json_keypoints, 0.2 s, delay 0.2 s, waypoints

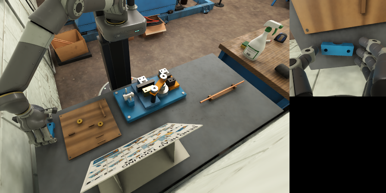R 486 -559 33, -1 0 -100, 98 -20 -1, 100, tips 0 -63 176, 30 61 178, 0 60 178, -30 61 178. Base. Camera 967 -287 729, -51 29 -81, 47 88 2
{"arm": {"points": [487.0, -558.8, 152.8, 427.7, -547.0, 33.1, 545.0, -570.5, 32.4], "thumb": [0.0, -62.8, 176.2], "index": [30.3, 60.7, 178.2], "middle": [0.0, 60.1, 178.3], "ring": [-30.3, 60.5, 178.1]}, "base": [0.0, 0.0, 0.000]}

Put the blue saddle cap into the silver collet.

{"arm": {"points": [486.2, -557.9, 146.9, 427.0, -546.4, 27.2, 544.3, -570.1, 26.7], "thumb": [0.0, -63.2, 176.2], "index": [30.3, 61.0, 177.9], "middle": [0.0, 60.5, 178.3], "ring": [-30.3, 60.9, 177.8]}, "base": [0.0, 0.0, 0.001]}
